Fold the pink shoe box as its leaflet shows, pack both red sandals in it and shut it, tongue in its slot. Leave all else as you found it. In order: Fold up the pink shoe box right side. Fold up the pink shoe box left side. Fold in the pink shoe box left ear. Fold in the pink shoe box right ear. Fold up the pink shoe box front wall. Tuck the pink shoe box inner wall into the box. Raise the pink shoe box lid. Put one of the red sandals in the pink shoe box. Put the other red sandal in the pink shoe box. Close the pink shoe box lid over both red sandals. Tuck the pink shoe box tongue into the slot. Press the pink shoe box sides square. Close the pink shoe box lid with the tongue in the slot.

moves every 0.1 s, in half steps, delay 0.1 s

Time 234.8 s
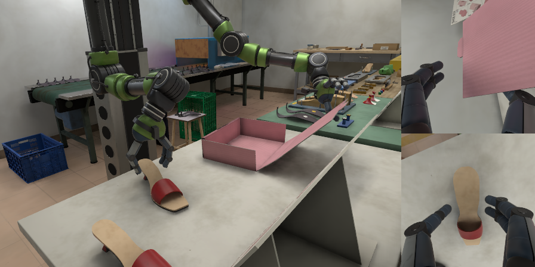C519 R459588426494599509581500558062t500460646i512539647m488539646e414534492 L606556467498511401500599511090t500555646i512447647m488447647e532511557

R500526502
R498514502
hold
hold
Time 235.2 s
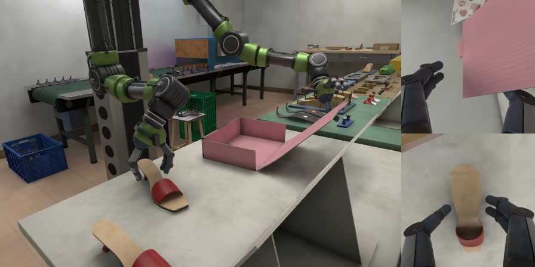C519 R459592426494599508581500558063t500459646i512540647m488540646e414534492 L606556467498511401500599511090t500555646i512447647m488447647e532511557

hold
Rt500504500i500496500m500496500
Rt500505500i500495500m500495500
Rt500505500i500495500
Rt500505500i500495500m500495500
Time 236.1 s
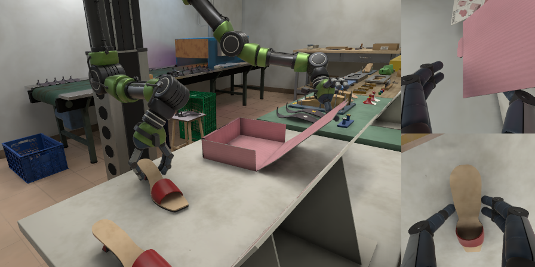C519 R459592426494599508581500558046t500468646i512531647m488531646e414534492 L606556467498511401500599511090t500555646i512447647m488447647e532511557

Rt500505500i500495500m500495500
Rt500500499i500499500m500499500
Rt500509497i500493498m500494498
Rt500518494i500486496m500487497
Rt500525491i500481494m500482495
hold
Rm500481495
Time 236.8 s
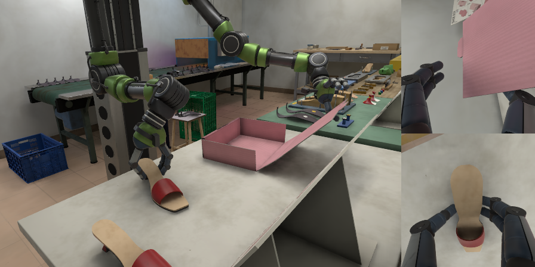C519 R459592426494599508581500558038t500473644i512528646m488528646e414534492 L606556467498511401500599511090t500555646i512447647m488447647e532511557

Rt500522493
Ri500482495
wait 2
R500472500500498500500
R500448500500496500500
R502434502500490500500
R500436504500482500500
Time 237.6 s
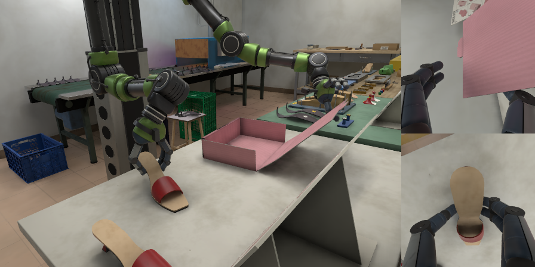C519 R459587426494600508580500559036t500473644i512525646m488528646e414534492 L606556467498511401500599511090t500555646i512447647m488447647e532511557

R506446508500474500500i500487496m500480494
R514454510500466500500
R522460514500462500500i500491497m500478493
R528462516500460500500
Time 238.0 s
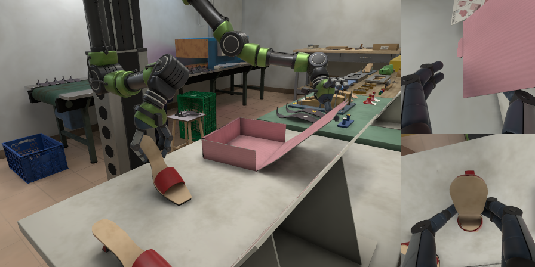C519 R460578427493600507570500571033t500475644i512520645m488530646e413534493 L606556467498511401500599511090t500555646i512447647m488447647e532511557

R532464520500460500500i500494498m500477493
R536468522500462500500
R536470522500462500500i500497500m500475493
R536472522500462500500
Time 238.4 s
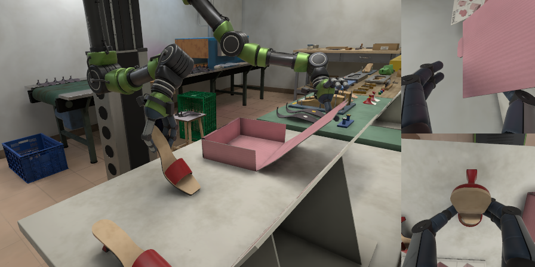C519 R467572431491599505549500587030t500476644i512517644m488531647e412534493 L606556467498511401500599511090t500555646i512447647m488447647e532511557

R536474524500460500500i500499501m500473492
R536476526500460498500
R536478528500460498500
R536478530500460498500
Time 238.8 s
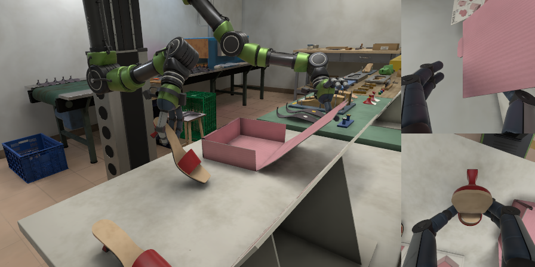C519 R473569434490599503530501595031t500477644i512518645m488531647e412534493 L607556467498511401500599511090t500555646i512447647m488447647e532511557

R536480530500460500500
R538480532500462500500
R540482532500462500500
R542484532500462498500
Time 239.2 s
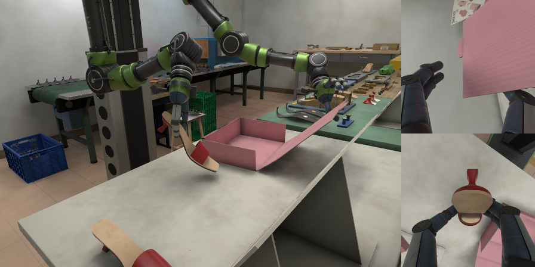C519 R479565439489599500508501600031t500477644i512518645m488531647e412534494 L606556467498511401500599511090t500555646i512447647m488447647e532511557

R542484532500460498500
R540486532502460498500
R540486532502460500500
R540490534502460500500
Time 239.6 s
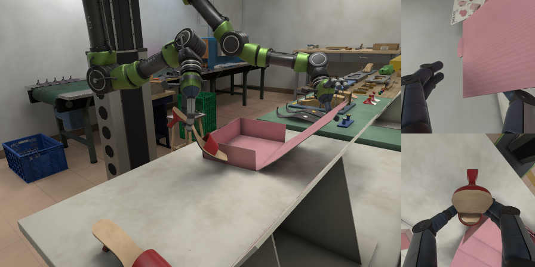C519 R487563444490599498484500599031t500477644i512518645m488531647e412534493 L607556467498511401500599511090t500555646i512447647m488447647e532511557

R540492534500460500500
R540496534500462498500t500515495i500493497m500474492
R542498538500462498500
R546498544500462498500
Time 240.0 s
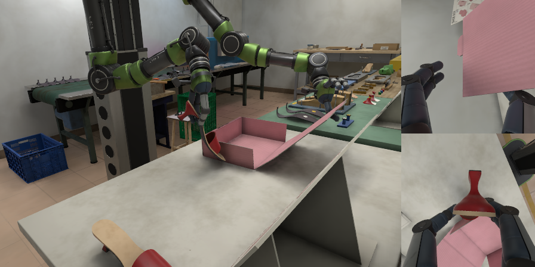C519 R494562450490599495462501592028t500477644i512513643m488532647e414534493 L607556467498511401500599511090t500555646i512447647m488447647e532511557

R552498552500462498500
R558500554502462498500t500517495i500497499m500471490
R560504554502462500500
R560506552502462500500
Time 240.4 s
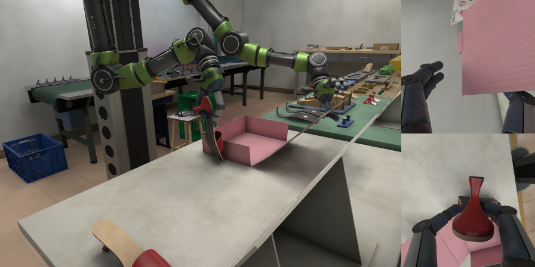C519 R503562458491599493442501581026t500477644i512509642m488532647e416534492 L606556467498511401500599511090t500555646i512447647m488447647e532511557

R558506552500462500500
R558504552500462498500
R554504554500462498500
R552508554502462498500 Lt500499500
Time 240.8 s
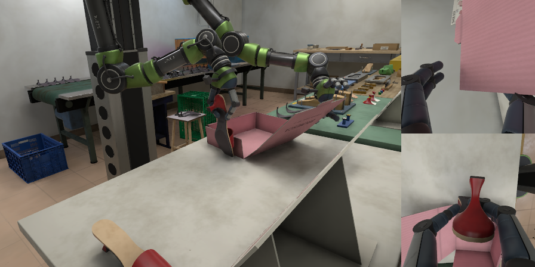C519 R514563467493599491425501566026t500477644i512508641m488532647e421533492 L607556467498511401501599511090t500555646i512447647m488447647e532511557

R546516552502462500500
R540522546502462500500
R530540540502466500500
R522554534502472500500
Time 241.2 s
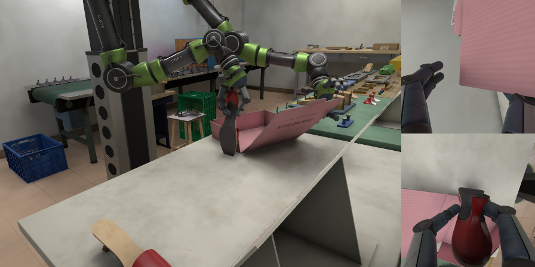C519 R523565477496599490411501546026t500477644i512508641m488532646e426533493 L607556468498511401501599511090t500554646i512447647m488447647e532511557

R512548522500482500500
hold
Rt500518493i500497500m500487499
Rt500514494m500488498
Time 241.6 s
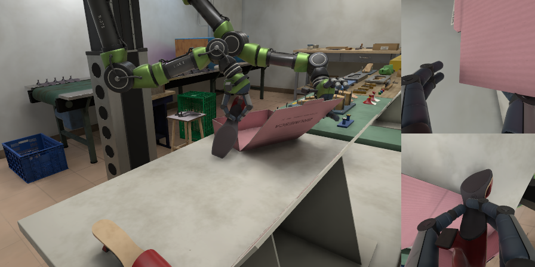C519 R525571480496599489408501539006t500487641i512505640m488516642e426533493 L607556467498511401500599511090t500554646i512447647m488447647e532511557

Ri500499501m500487497
Ri500499501m500485496
R496496498t500514494i500498500 L504500508t500492500i500508500m500508500
R496490498i500498500m500484495 L518506520t500488500i500511500m500511500
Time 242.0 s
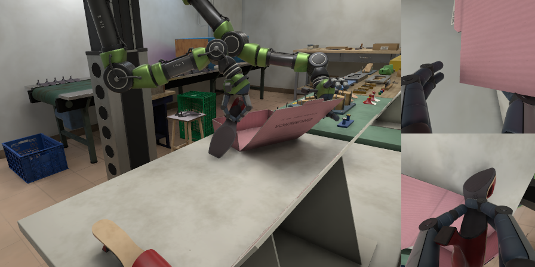C519 R525571480496599489408501539002t500490641i512503640m488516644e426533493 L607556467497511401500599511089t500554646i512447647m488447647e532511557

R496486496 L532512530t500488500i500511500m500511500
R496482494 L538514534t500488500i500512500m500511500
R494482494t500510495m500487496 L538514536t500488500i500512500m500512500
R494482494 L540514538t500488500i500512500m500512500
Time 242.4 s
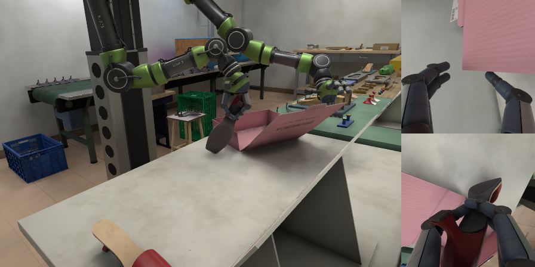C519 R525569479497599490408501539000t500493640i512502641m488514644e426533493 L612559472497511401500599511061t500539646i512461647m488461647e537507557

R494482494 L526506534504508496500t500496499i500503499m500503499
R494482494 L504492522508520492500t500485496i500512497m500512497
R496482496 L480482512512530488500t500497500i500502500m500502500
R494482496 L470478510514536486500t500488497i500510498m500510498
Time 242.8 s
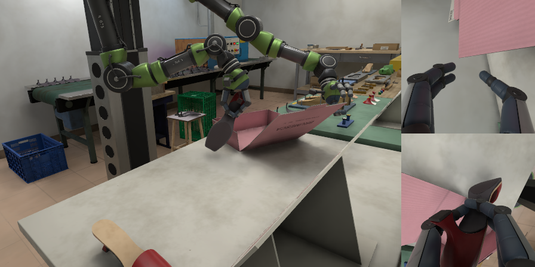C519 R524566478497599490408501539000t500493641i512502641m488513645e426533493 L616560477491513401504599512037t500526644i512472645m488472645e547496557

R494484494 L466480514516538486500t500505502i500499501m500499501
R494482494 L470482520518538484500i500499501
R496486494 L468486526520536486500
L470488534520536486500
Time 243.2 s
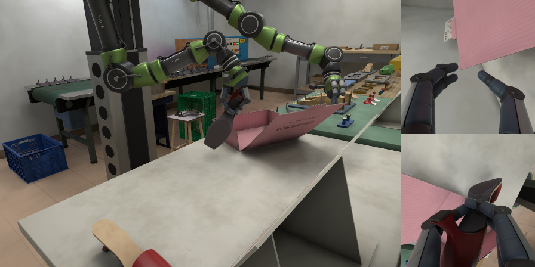C519 R524564477497599490408501539000t500493641i512502641m488513645e426533493 L611557480472524407516597520037t500528645i512473646m488473646e549493556

L468492542522534486500
L468494550524534486500
L470496554526532486500
L476496558528532486500
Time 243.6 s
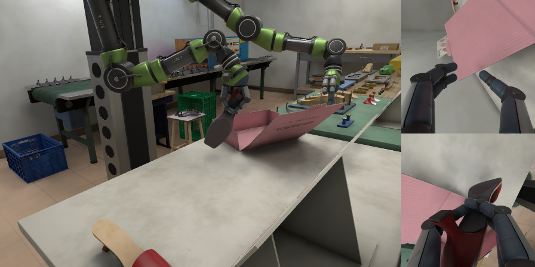C519 R524563477497599490408501539000t500493641i512502641m488513645e426533493 L606557487457538418528592528040t500529646i512472647m488472646e547496557

L478498560528530486500
L480496560530528484500
L480498562532524484500
L484500566534522482500
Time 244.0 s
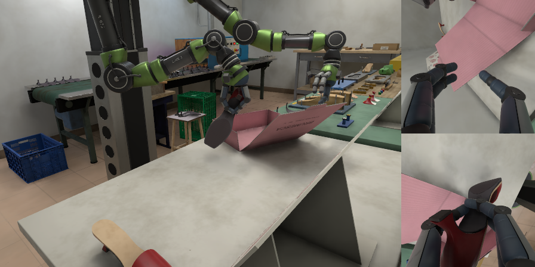C519 R524563477497599490408501539000t500493641i512502641m488513645e426533493 L603557498448555434542583537040t500529646i512472647m488472646e544500558

L486502570534518482500
L490504572534516478500
L494504570534512476500
L498504568532510472500
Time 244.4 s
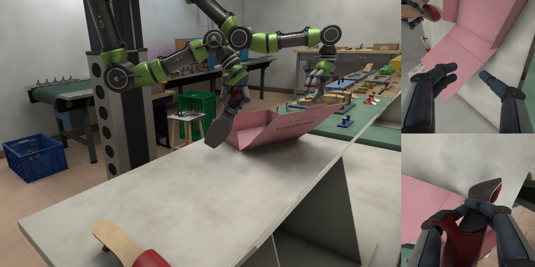C519 R523563477497599490408501539000t500493641i512502641m488513645e426533493 L601558510450572453555569547040t500529646i512472647m488472646e539506559

L496504562530508470500
L488510558530508468500
L476516552528508468500
L464524546528510468500
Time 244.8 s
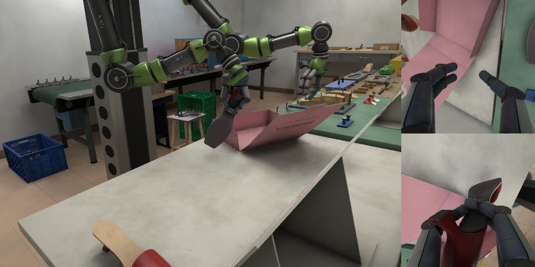C519 R524563477496599490408501539000t500493641i512502641m488513645e426533493 L600561522464589471569546556040t500529646i512472647m488472646e529515561

L450530538526512470500
L440536532526516470500
L434538528524520468500
L434540524522522468500
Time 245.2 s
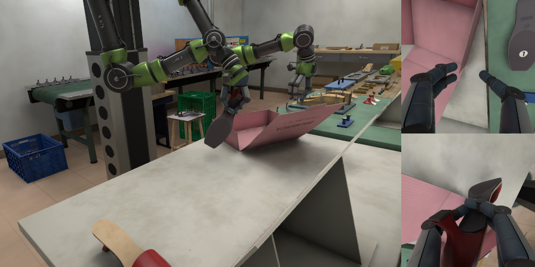C519 R523563477496599490408501539000t500493641i512502641m488513645e426533493 L592567529480597488580523555040t500529646i512472647m488472646e513524564

L436538522518522468500
L440534522516524468500
L454534518510520474500
L474540510506514484500
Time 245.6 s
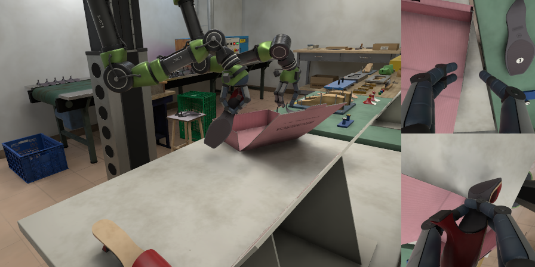C519 R523563477497599490408501539000t500493641i512502641m488513645e426533493 L582573533497600499590503544040t500529646i512472647m488472646e496531571

L490538504
hold
hold
L498502500
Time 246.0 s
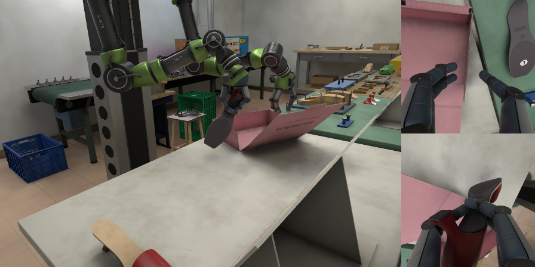C519 R523563476497599490408501539000t500493641i512502641m488513645e426533493 L582578533500600500591500542040t500529646i512472647m488472646e493532572

hold
hold
hold
hold
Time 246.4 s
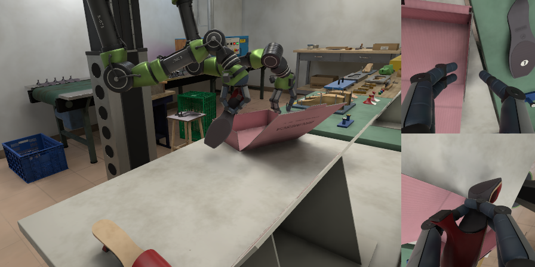C519 R523563477497599490408501539000t500493641i512502641m488513645e426533493 L581578533500600500591500542040t500529646i512472647m488472646e493532572

L498496500
hold
hold
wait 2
L498506500t500495500i500505500m500508500
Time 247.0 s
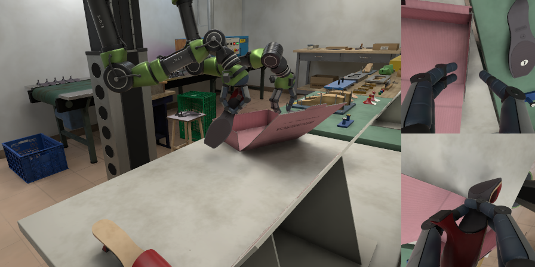C519 R523563477497599490408501539000t500493641i512502641m488513645e426533493 L581578533500600500591500542040t500529646i512472647m488472646e493532572

L498514498m500510500
L498522498t500495500i500505500m500504500
L496524500t500495500i500505500m500505500
L496524500t500495500i500505500
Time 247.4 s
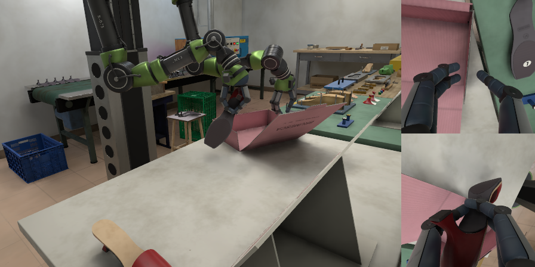C519 R523563477497599490408501539000t500493641i512502641m488513645e426533493 L581581533500600500591500542028t500524646i512478647m488479646e493532572

L494524500t500496499i500502500
L496524500t500489496i500509497m500509497
L496524500t500496499i500503499m500502499
L498524500t500492497i500506498m500505498
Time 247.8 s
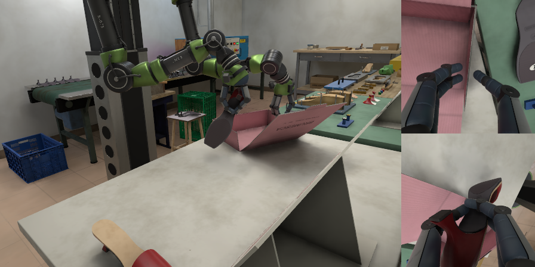C519 R523563477497599490408501539000t500493641i512502641m488513645e426533493 L581586533500600500591500542012t500515643i512485645m488486645e493532572

L498522500t500504502i500497502m500496502
L498516500
hold
Li500499500
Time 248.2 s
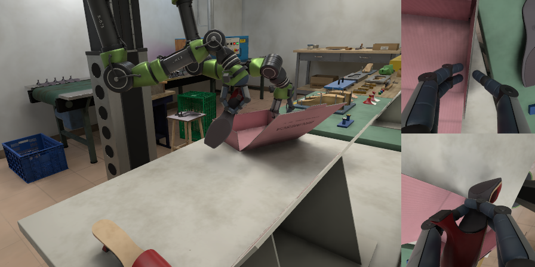C519 R523563477497599490408501539000t500493641i512502641m488513645e426533493 L581589533500600500591500542017t500517645i512483647m488483646e493532572

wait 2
Lt500496500i500505500m500505500
hold
Lt500495500m500505500
Lt500495500i500505500m500506500
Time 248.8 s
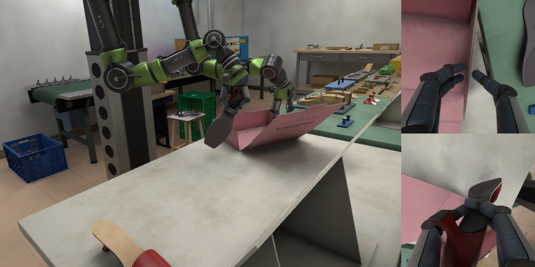C519 R523563477497599490408501539000t500493641i512502641m488513645e426533493 L581589533500600500591500542012t500515645i512486647m488486647e493532572

Lt500496500i500505500m500505500
Lt500495500i500505500m500506500
Lt500495500i500505500m500506500
Lt500495500i500505500
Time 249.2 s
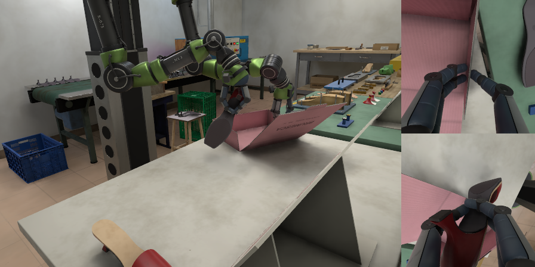C519 R523563477497599490408501539000t500493641i512502641m488513645e426533493 L581589533500600500591500542001t500510646i512491647m488492647e493532572

Lt500495498i500504499m500505498
Lt500483490i500513493m500515492
Lt500473482i500522487m500524486
Lt500470479i500524485m500526484
Li500524486
Lm500526485
R496496500
R496486496504502496500
